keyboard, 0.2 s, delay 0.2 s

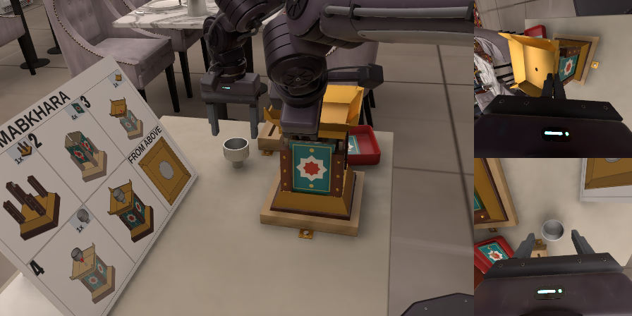R -39 448 832, 0 100 1, -96 0 29, 74. L 90 337 629, 18 79 59, -23 62 -75, 2. Camera 1296, -4 53 85, 100 8 0

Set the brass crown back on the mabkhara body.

L> d1 f4 s1 x2
